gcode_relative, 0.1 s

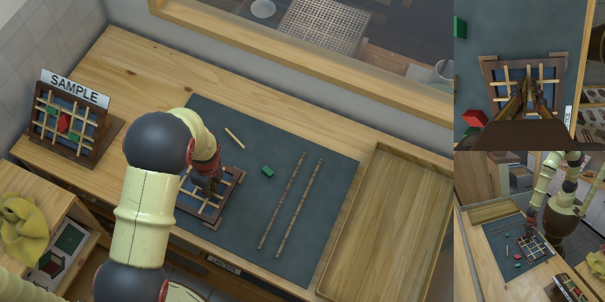R 456 186 49, 0 0 -100, -99 -16 0, 7. Camera 77 -187 1352, 35 28 -89, 59 -81 -2

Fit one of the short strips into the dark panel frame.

G91 G1 X0.0 Y-0.1 Z0.0 A0.0 B0.0 C0.0 S22.8
